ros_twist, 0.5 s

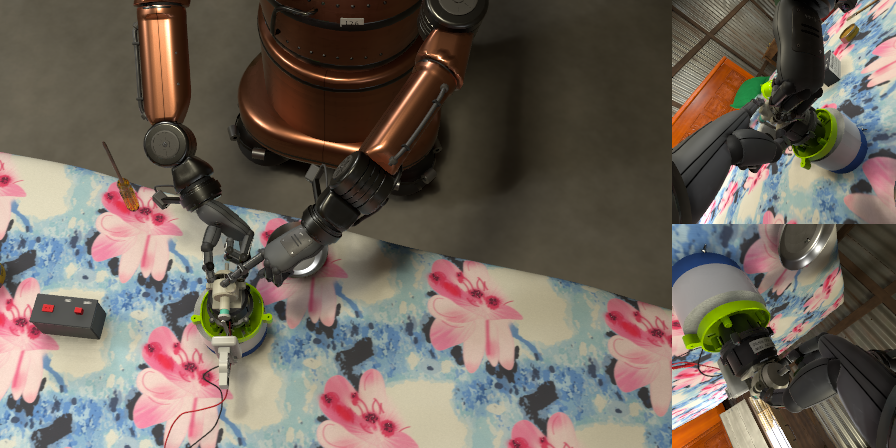R 759 -4 173, 95 20 -24, -29 86 -43, 19, tips 12 16 104, 13 60 105, 5 37 54, -8 34 48. L 731 61 152, 22 -16 -96, -71 65 -27, 7, tips 19 -60 89, 22 -126 74, 4 -34 54, -8 -32 49. Camera 1172 264 1273, -44 -11 -89, -25 97 1

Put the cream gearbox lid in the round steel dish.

right_twist: {linear: {x: -0.004, y: 0.000, z: -0.001}, angular: {x: 0.00, y: 0.00, z: 0.00}}
right_gripper: {position: 0.001}
right_thumb: {thumb_x: -0.002, thumb_y: -0.015, thumb_z: 0.004}
right_index: {index_x: -0.002, index_y: 0.009, index_z: 0.004}
right_middle: {middle_x: 0.000, middle_y: 0.002, middle_z: -0.001}
right_ring: {ring_x: 0.000, ring_y: 0.002, ring_z: -0.002}
left_twist: {linear: {x: -0.001, y: 0.000, z: -0.004}, angular: {x: 0.00, y: 0.00, z: 0.00}}
left_gripper: {position: 0.000}
left_thumb: {thumb_x: 0.000, thumb_y: 0.000, thumb_z: 0.000}
left_index: {index_x: 0.000, index_y: 0.017, index_z: 0.017}
left_middle: {middle_x: 0.000, middle_y: 0.000, middle_z: 0.000}
left_ring: {ring_x: 0.000, ring_y: 0.000, ring_z: 0.000}
